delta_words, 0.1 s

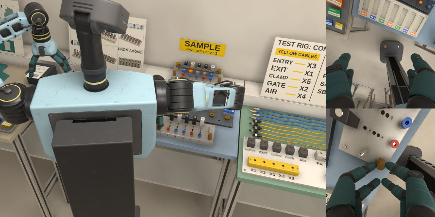R 0 943 967, 0 100 0, 25 0 -97, 17, tips 18 -16 131, 19 17 131, -19 9 128, -19 -8 128. L -401 651 943, 0 100 0, 99 0 11, 112, tips 19 66 131, 19 -66 131, -19 -66 131, -19 66 131. Base. Camera 992, 3 66 75, 100 -4 0

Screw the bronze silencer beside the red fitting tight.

R right 5 near 8 ccw 30 open 6t500497499i500502500m500505500r500495500 L right 0
